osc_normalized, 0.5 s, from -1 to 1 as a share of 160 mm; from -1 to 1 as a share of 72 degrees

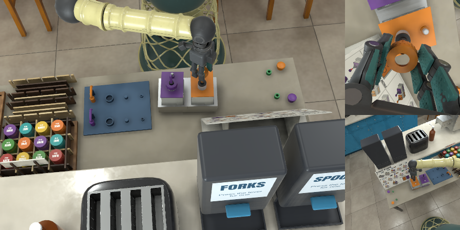R 714 65 1030, 1 1 -100, -79 61 0, 40. Camera 1534 -13 2289, -46 -3 -89, 5 100 -5

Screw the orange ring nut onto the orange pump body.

[-0.002, 0.005, -0.316, 0.000, 0.000, 0.000, 0.45]
